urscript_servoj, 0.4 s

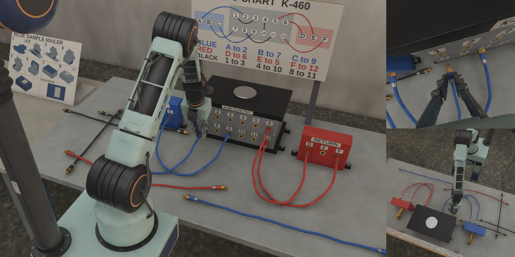R joints 5 45 11 99 -23 23 23, 616 31 914, 26 0 -96, -1 -100 0, 18. Torso joints 436. Base. Camera -427 -351 1782, 74 29 -61, 37 -93 0
servoj([0.0843, 0.7853, 0.1956, 1.7251, -0.3978, 0.3990, 0.3953])
rq_move(222)
set_torso([0.436])
set_base([0.000, 0.000, 0.0000])

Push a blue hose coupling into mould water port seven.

servoj([0.0891, 0.7920, 0.2021, 1.7100, -0.3964, 0.4101, 0.3879])
rq_move(255)
set_base([0.000, 0.000, 0.0001])
